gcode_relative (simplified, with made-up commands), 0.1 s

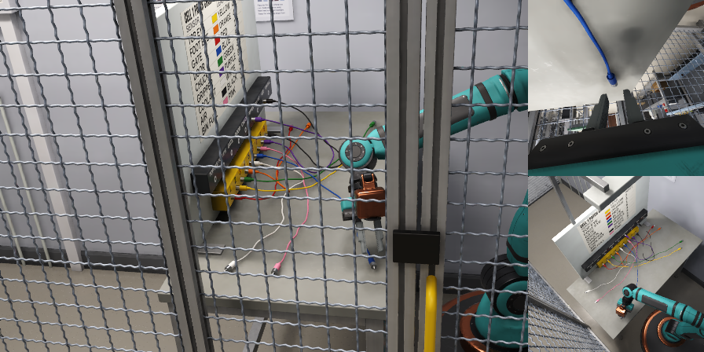R 301 353 48, -41 52 -75, -79 -62 0, 27. Camera -253 1452 901, 54 -70 -47, -82 -57 -9

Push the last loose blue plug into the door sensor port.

G91 G1 X1.0 Y-0.8 Z-7.9 A0.3 B0.0 C0.5 S27.0
